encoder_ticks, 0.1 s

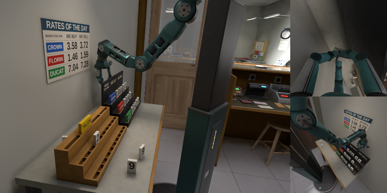R joints -21 31 83 -20 -86 -149, 553 141 189, -11 -1 -99, -96 25 10, 10, tips 0 -12 151, 12 7 151, -13 7 152. Torso joints 844. Base. Camera -436 857 503, 62 -72 -31, -74 -67 7
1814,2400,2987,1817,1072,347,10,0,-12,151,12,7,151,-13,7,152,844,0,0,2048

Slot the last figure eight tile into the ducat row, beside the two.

1898,2469,2924,1826,1045,363,0,0,-6,148,4,2,147,-2,2,146,844,0,0,2048
